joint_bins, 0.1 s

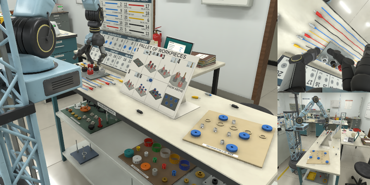R joints -26 36 5 113 2 31 -88, 578 323 138, -2 7 -100, -43 90 7, 21, tips 0 -23 176, 30 125 157, 0 21 179, -30 124 157. Torso joints 582. Base. Camera -310 -841 566, 68 62 -41, 67 -74 -1

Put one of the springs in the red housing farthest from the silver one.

137 123 129 138 128 123 120 34 128 128 128 128 128 128 128 128 128 128 128 128 129 128 128 128
